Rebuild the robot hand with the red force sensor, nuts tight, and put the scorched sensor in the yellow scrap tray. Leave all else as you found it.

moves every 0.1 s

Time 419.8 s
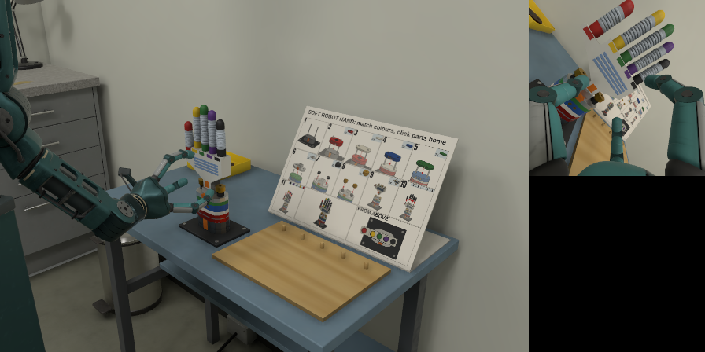C522 R459602507569486571557451434092t500446652i547527652m453527652e391549444

R508487465
R507490471
R505493479
R503496489
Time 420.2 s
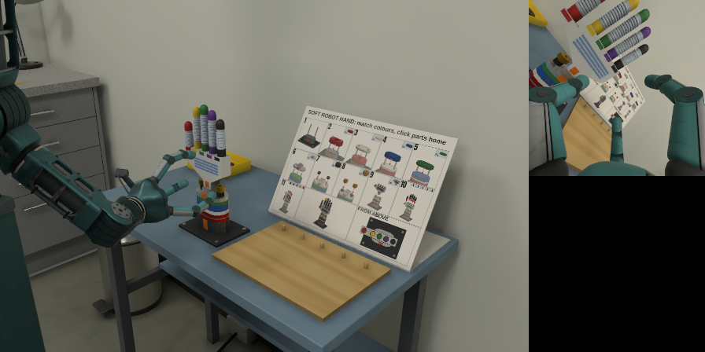C522 R461598495569486571557451434092t500446652i547527652m453527652e388548449

R501498496
R500499499
R500499500500500500500
hold
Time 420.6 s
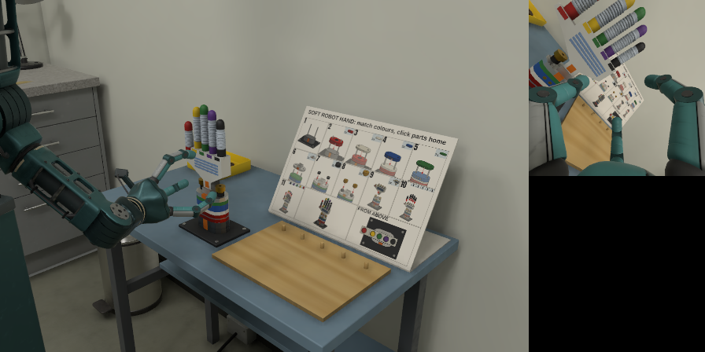C522 R461598494569486570557451434092t500446652i547527652m453527652e388548449

hold
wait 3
R501499500
hold
hold
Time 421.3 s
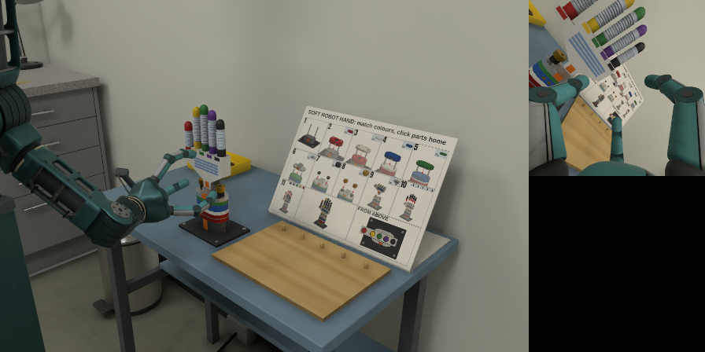C522 R462597494569486570557451434092t500446652i547527652m453527652e388548449

hold
hold
hold
hold
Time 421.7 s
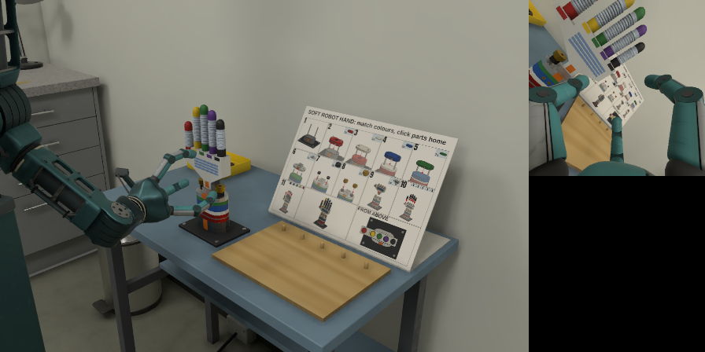C522 R462597494569486570557451434092t500446652i547527652m453527652e388548449

hold
hold
hold
hold
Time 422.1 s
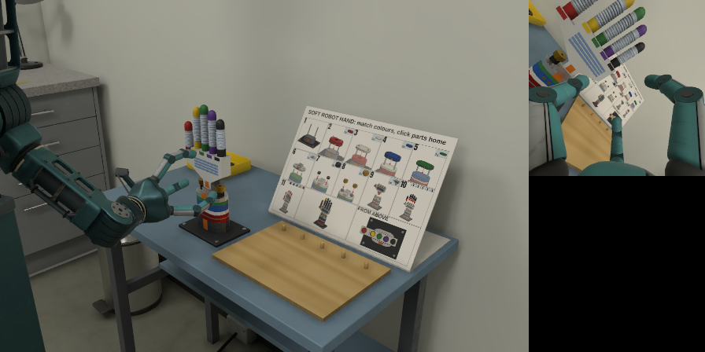C522 R462597494569486570557451434092t500446652i547527652m453527652e388548449

done
